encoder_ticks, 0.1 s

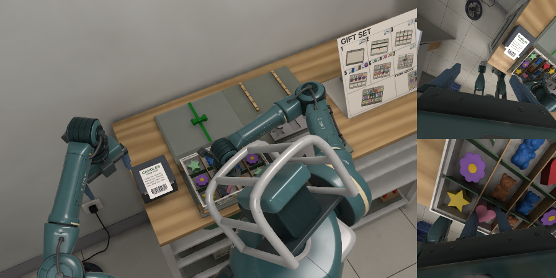R joints 84 44 -98 121 -100 82 55, 367 -144 898, 0 0 -100, 39 -92 0, 37. L joints 116 32 -88 83 -70 108 -126, 477 158 1189, 0 0 -100, 0 -100 0, 110. Torso joints 403. Base. Camera -156 323 2147, 46 -36 -81, -69 -72 -7
3002,2547,937,3424,907,2984,2674,37,3365,2413,1047,2987,1256,3276,616,110,403,0,0,2048

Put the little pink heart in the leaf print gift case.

3002,2547,937,3425,908,2985,2674,52,3365,2413,1047,2987,1256,3276,616,110,403,0,0,2048
